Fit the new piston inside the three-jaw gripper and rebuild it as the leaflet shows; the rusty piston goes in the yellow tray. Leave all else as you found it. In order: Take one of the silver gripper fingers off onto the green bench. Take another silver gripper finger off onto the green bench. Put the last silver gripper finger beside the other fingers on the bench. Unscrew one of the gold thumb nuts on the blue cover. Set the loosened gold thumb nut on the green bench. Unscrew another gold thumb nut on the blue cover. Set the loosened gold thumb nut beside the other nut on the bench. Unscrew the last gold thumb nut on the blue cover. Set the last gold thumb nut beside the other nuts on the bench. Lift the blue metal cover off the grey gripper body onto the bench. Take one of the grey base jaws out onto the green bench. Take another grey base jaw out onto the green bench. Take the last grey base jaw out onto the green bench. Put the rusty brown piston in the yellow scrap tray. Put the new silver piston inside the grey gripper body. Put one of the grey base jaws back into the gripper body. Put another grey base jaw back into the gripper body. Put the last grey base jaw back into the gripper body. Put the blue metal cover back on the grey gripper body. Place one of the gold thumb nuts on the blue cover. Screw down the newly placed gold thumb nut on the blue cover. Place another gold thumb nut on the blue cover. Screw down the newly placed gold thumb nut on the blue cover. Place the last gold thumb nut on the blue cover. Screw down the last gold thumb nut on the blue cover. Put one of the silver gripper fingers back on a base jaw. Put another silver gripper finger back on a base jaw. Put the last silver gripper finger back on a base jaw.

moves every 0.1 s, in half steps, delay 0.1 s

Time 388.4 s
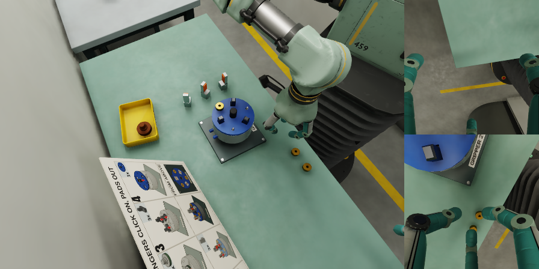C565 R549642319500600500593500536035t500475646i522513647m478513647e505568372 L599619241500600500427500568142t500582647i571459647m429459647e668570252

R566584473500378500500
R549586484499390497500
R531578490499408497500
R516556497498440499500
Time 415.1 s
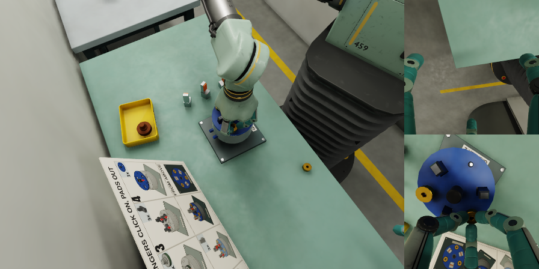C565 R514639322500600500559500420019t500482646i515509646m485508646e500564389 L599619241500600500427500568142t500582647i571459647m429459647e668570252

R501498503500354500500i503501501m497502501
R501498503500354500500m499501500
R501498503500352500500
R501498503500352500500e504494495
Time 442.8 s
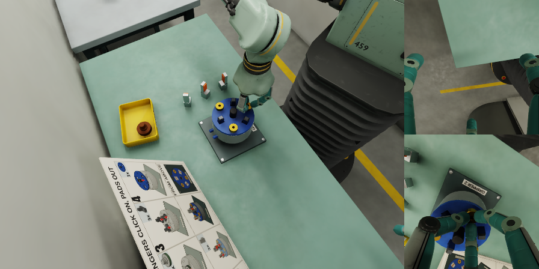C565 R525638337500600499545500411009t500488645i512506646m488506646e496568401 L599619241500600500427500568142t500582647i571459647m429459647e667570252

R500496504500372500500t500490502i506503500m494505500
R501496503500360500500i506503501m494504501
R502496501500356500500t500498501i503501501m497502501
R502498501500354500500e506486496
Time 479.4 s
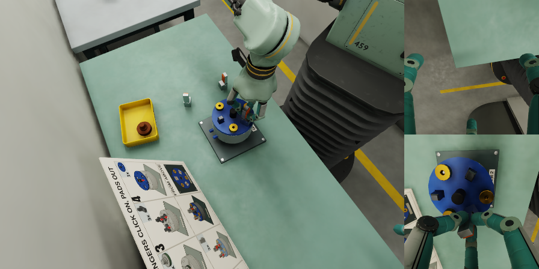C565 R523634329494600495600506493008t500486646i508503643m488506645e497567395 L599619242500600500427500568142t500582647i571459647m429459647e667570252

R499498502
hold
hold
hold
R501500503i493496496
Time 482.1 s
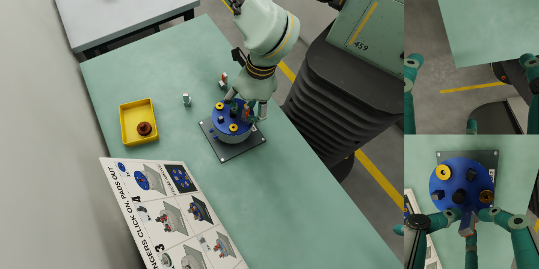C565 R523634329494600495600506493031t500475646i519510645m479512646e497566395 L599619241500600500427500568142t500582647i571459647m429459647e668570252

hold
R502496501i501501500
R502490501
R501478503
R500458504t500498500i502501500m498501500
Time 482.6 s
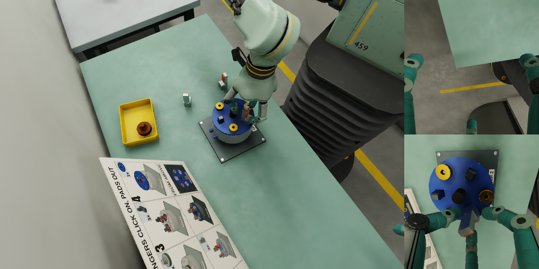C565 R523634329494600495600506493035t500474646i522513646m478513647e497566395 L599619242500600500427500568142t500582647i571459647m429459647e668570252

R500432506500496500500
R495428524500486500500
R486446561503466499500
R477480596504448500500
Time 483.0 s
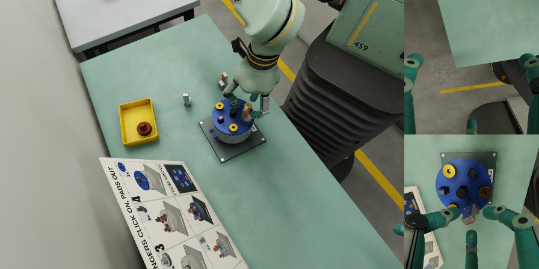C565 R523626330494600495600506495039t500472646i524514647m477513647e499562397 L599619241500600500427500568142t500582647i571459647m429459647e668570252

R471512622507436498500
R470536630507432498500
R470550630507430498500
R472560626507430498500
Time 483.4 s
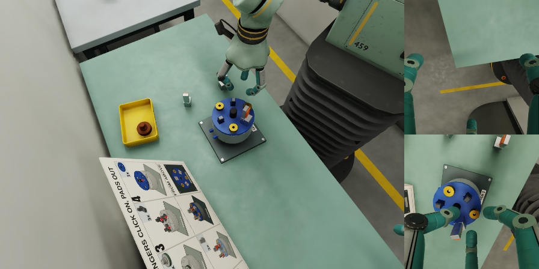C565 R519625346496600496597505525039t500472646i524514647m476514647e497564414 L599619242500600500427500568142t500582647i571459647m429459647e668570252

R471566624505430498500
R475572619505430498500
R475576612505430498500
R480578597505436498500e512562592
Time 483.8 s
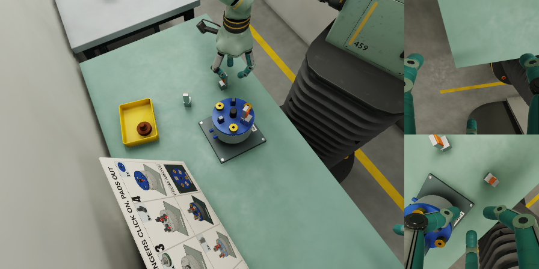C565 R513637367499600498578503563039t500472646i524514647m476514647e496576439 L599619242500600500427500568142t500582647i571459647m429459647e667570252

R485574573504446500500e511550566
R491560546503460499500
R497538525
hold
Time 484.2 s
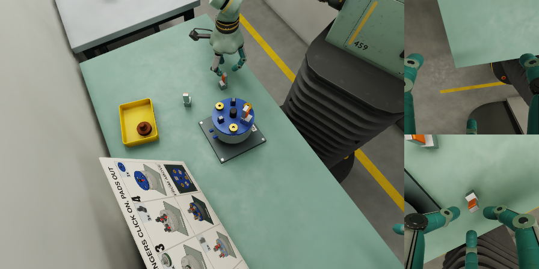C565 R511647378500600499559501581039t500472646i524514647m476514647e498583447 L598619242500600500427500568142t500582647i571459647m429459647e667570252

hold
hold
hold
R499510502
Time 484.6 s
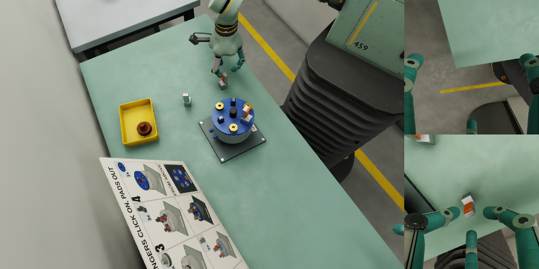C565 R511650379500600500555500584039t500472646i524514647m476514647e498584448 L598619242500600500427500568142t500582647i571459647m429459647e667570252

R499524504
R499542504
R499550504e492532493
R501548503500498500500
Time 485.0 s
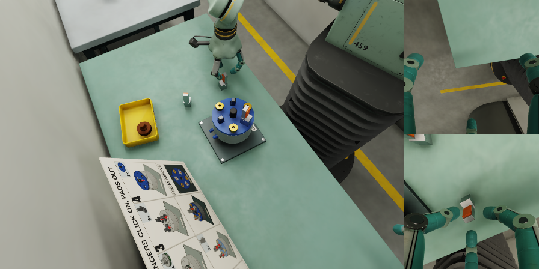C565 R510655380500600500555500584039t500472646i524514647m476514647e497587448 L598619242500600500427500568142t500582647i571459647m429459647e667570252

R502540501
R502524501
R502512501
hold
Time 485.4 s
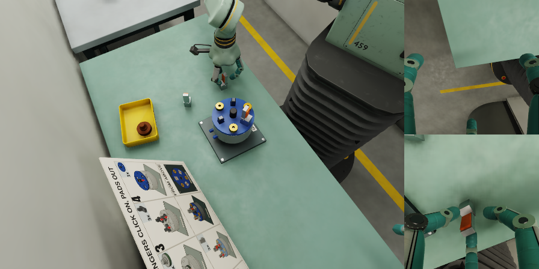C565 R510660380500600500554500584039t500472646i524514647m476514647e496590448 L598619242500600500427500568142t500582647i571459647m429459647e667570252

Rt500503500i497498500m504498500
Rt500511500i490494500m511494500
Ri490494500
Rt500511500i489494500m511494500
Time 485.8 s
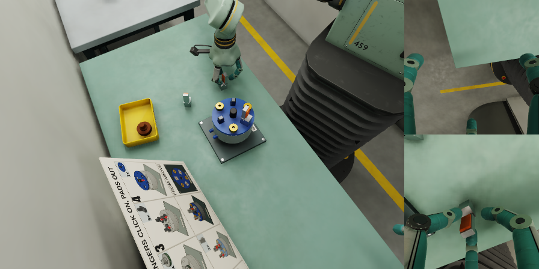C565 R510661380500600500554500584027t500478646i519511647m482511647e496590448 L598619242500600500427500568142t500582647i571459647m429459647e667570252

Rt500504501i495497500m505497500
Ri495497500m502499500
Rt500505497i494496496m507495495
Rt500511493i487492491m515490490
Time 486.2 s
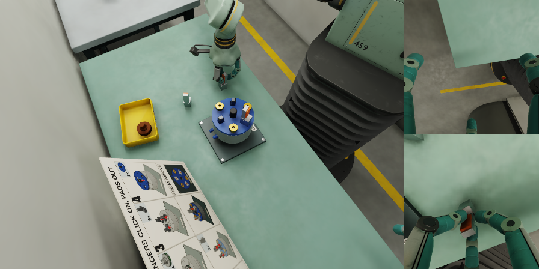C565 R510661380500600500554500584014t500484648i511507647m487508648e496590448 L599619242500600500427500568142t500582647i571459647m429459647e667570252

Rt500516491i483490487m520487486
Rt500513493i488494492m515489490
Rt500510496i493496496m512491493
Rt500510495i493497496m511490493
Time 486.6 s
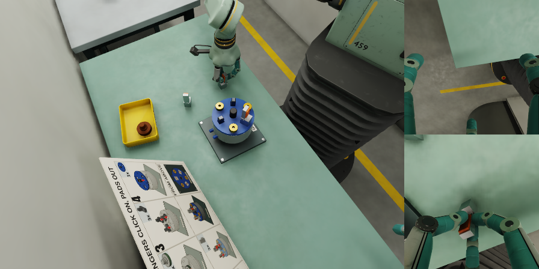C565 R510661380500600500554500584008t500485646i508504644m490508646e496590448 L598619242500600500427500568142t500582647i571459647m429459647e667570252

hold
hold
R502482501
R501464498
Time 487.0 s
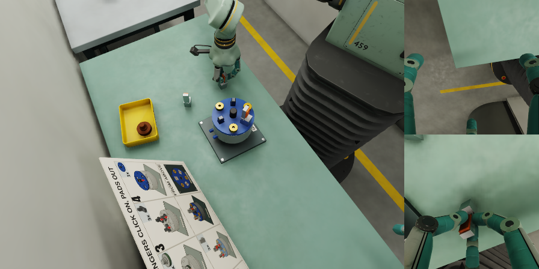C565 R510660380500600500554500584009t500485646i508504644m490508646e496590448 L598619242500600500427500568142t500582647i571459647m429459647e667570252

R502438490500502500500i493496496m511489492
R500416478500504500500
R499398457
R498390437500504500500
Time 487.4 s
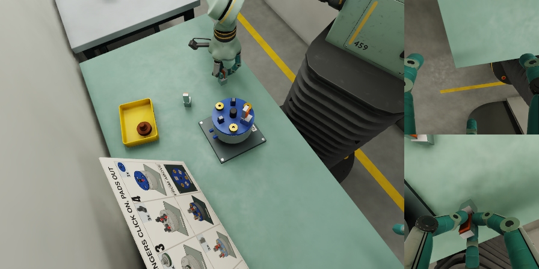C565 R510650377500600500556500583009t500485646i508504644m490507646e496585446 L598619242500600500427500568142t500582647i571459647m429459647e667570252

R497392418500504500500i493497497m510488493e492420414
R496398402500504500500
R494408391500504500500
R495416383500504500500
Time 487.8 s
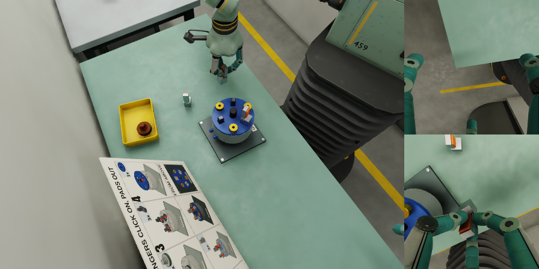C565 R509634363500600500557500582009t500485646i508504644m489507646e495573432 L598619242500600500427500568142t500582647i571459647m429459647e667570252

R495428376500504500500m511487492
R494438374500504500500
R493456371499504502500
R493474378497504501500
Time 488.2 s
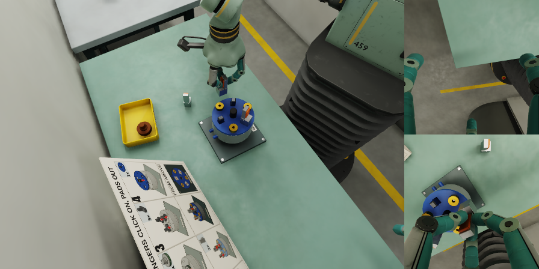C565 R508624346500600501559499581009t500485646i507504644m489507646e496566417 L598619242500600500427500568142t500582647i571459647m429459647e667570252

R497502407497504501500t500512494i494496496m512487491
R498524442t500514493i492495495m514486489
R499526474t500515492i490494494m516485488
R499516491t500512494i495497497m510487492
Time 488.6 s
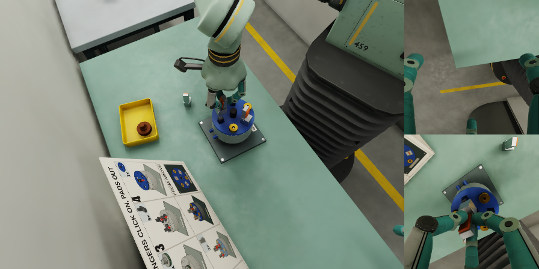C565 R507625331500600500560500580008t500485646i507504644m489507646e497564402 L599619241500600500427500568142t500582647i571459647m429459647e667570252

Ri496498498
hold
hold
R501500503
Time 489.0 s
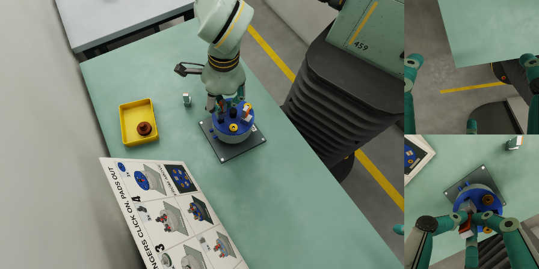C565 R507626330500600500560500580009t500485646i508504644m489506646e497565400 L599619242500600500427500568142t500582647i571459647m429459647e668570252

R501500503496498499500
R500502504493494497500
R500504504489492494500
R500506506488490493500
R500508504
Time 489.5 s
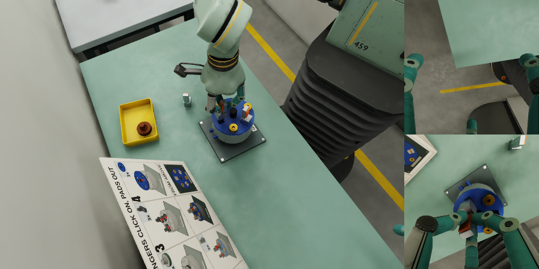C565 R507627330502600496558502581009t500485646i508504644m489506646e496567403 L599619242500600500427500568142t500582647i571459647m429459647e668570252

R500508504
R501508503
R501508503498500499500t500513493i497498498
R502510501
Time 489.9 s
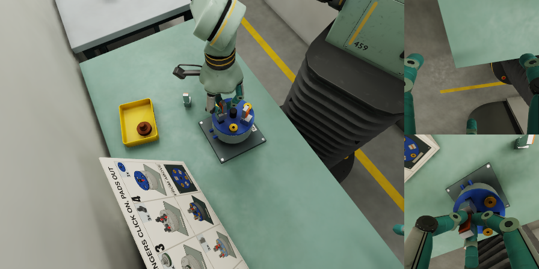C565 R506629330504600493556504583009t500485646i508504644m489506646e495569404 L599619242500600500427500568142t500582647i571459647m429459647e668570252

R502512501
R502514501
R501514503
R501514503
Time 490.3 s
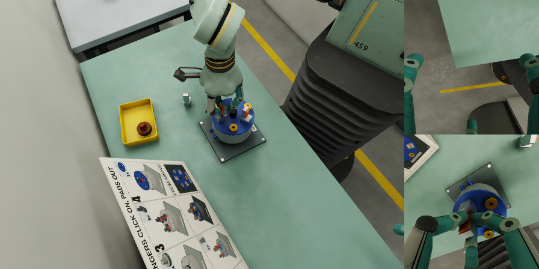C565 R507631330504600493556504583009t500485646i508504644m489507646e494570404 L599619242500600500427500568142t500582647i571459647m429459647e668570252

R501512503
R501510503
R501508503i498498499m510486491
R501506503
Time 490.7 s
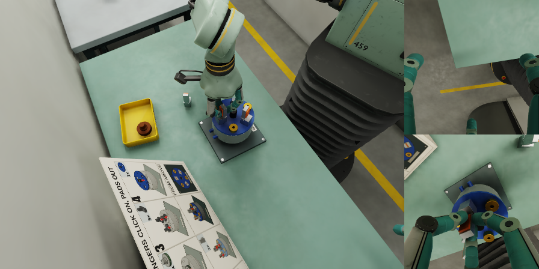C565 R507633330504600493556504583009t500485646i508504644m489507646e494572404 L599619242500600500427500568142t500582647i571459647m429459647e668570252

R501506503
R502504501
R502506501t500514493i497497499m511485491
R501508503t500515491i495496497m513484489
